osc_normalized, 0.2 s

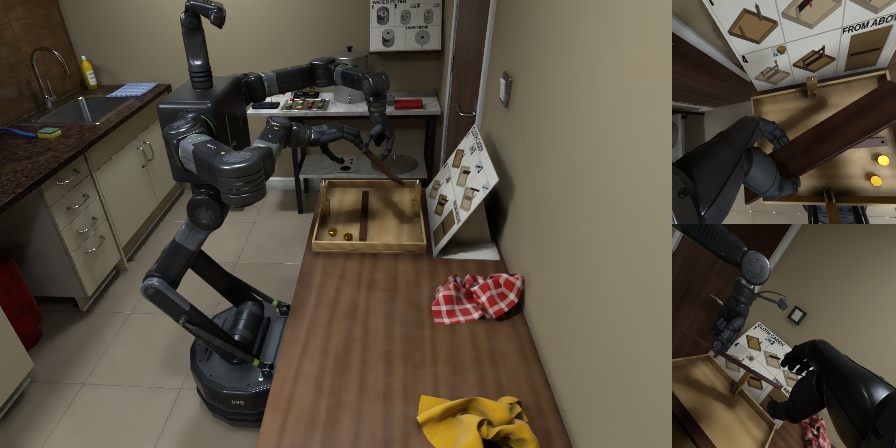R 416 -62 296, 51 27 -82, 75 33 57, 56, tips 15 14 125, 21 83 126, 4 86 125, -12 85 122, -27 86 109. L 486 120 210, -47 -32 -82, -75 -35 56, 50, tips 15 -14 124, 23 -80 126, 6 -79 125, -10 -42 56, -22 -42 51. Base. Camera 540 -1289 833, -11 84 -54, 99 11 -4

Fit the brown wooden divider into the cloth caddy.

[0.058, 0.127, -0.027, 0.030, -0.105, 0.067, -0.12, 0.000, 0.040, 0.001, 0.000, -0.007, 0.000, 0.000, 0.005, 0.000, 0.000, -0.015, 0.000, 0.001, -0.015, 0.000, -0.070, -0.020, 0.044, -0.078, 0.109, 0.079, 0.27, 0.000, 0.000, 0.000, 0.000, 0.000, 0.000, 0.000, 0.000, 0.000, 0.000, 0.000, 0.000, 0.000, 0.000, 0.000, 0.000, 0.000, 0.000]
